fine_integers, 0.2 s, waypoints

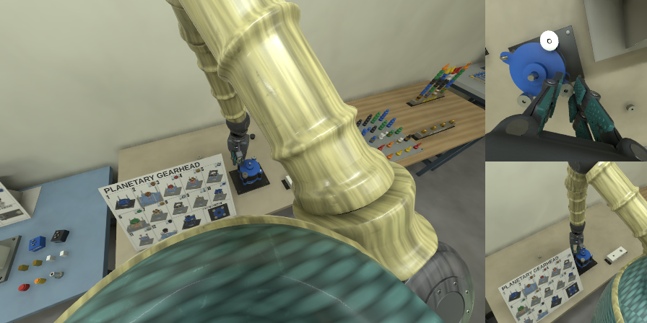R 593 -196 128, -1 0 -100, 57 82 0, 21. Base. Head -21 53. Camera 118 -27 793, 55 -22 -80, -37 -93 0
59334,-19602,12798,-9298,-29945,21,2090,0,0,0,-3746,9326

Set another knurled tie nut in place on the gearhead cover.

59375,-19549,12699,-11979,-28972,3,3590,-2,0,3,-3738,9322
